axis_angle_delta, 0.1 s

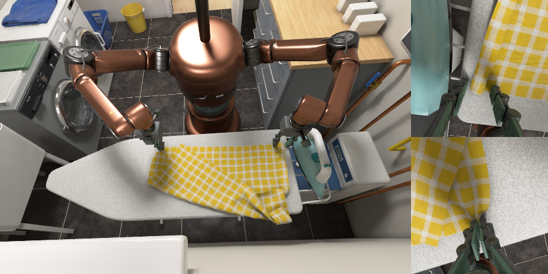R 577 -237 900, 0 0 -100, -7 -100 0, 3. L 599 313 904, 0 -6 -100, -8 -99 6, 44. Camera 964 22 1730, -45 -5 -89, 3 100 -7

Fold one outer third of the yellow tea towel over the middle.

right position: 0.1 0.2 -0.2; rotation: 0.08 0.99 0.10 0.1; gripper: 0.3
left position: 0.0 0.0 0.0
